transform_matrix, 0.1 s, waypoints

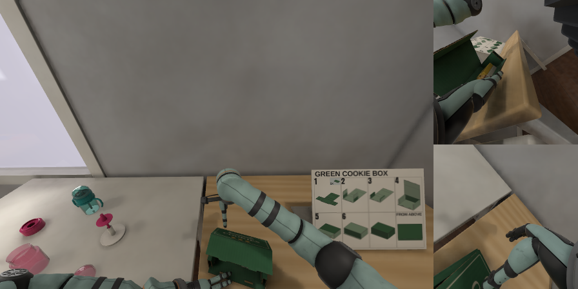R 512 33 881, -29 -4 -96, 95 11 -29, 81, tips 13 -10 103, 18 89 104, 3 90 105. L 326 72 727, 13 -21 -97, -51 83 -24, 27, tips 47 -87 62, 23 -122 80, 5 -132 82. Base. Camera 161 13 1381, 87 11 -49, 12 -99 -2
right matrix: -0.119 0.950 -0.290 0.512 0.993 0.112 -0.041 0.033 -0.006 -0.293 -0.956 0.881; gripper: 0.081; thumb: 0.013 -0.010 0.103; index: 0.018 0.089 0.104; middle: 0.003 0.090 0.105
left matrix: -0.851 -0.508 0.130 0.326 -0.525 0.826 -0.205 0.072 -0.003 -0.243 -0.970 0.727; gripper: 0.027; thumb: 0.047 -0.087 0.062; index: 0.023 -0.122 0.080; middle: 0.005 -0.132 0.082
base: 0.000 0.000 0.000

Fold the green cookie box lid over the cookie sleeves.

right matrix: -0.116 0.950 -0.290 0.513 0.993 0.110 -0.039 0.033 -0.005 -0.292 -0.956 0.881; index: 0.018 0.090 0.104
left matrix: -0.850 -0.513 0.120 0.328 -0.527 0.828 -0.191 0.074 -0.002 -0.226 -0.974 0.743; gripper: 0.022; middle: 0.001 -0.120 0.093
base: 0.001 0.001 0.000
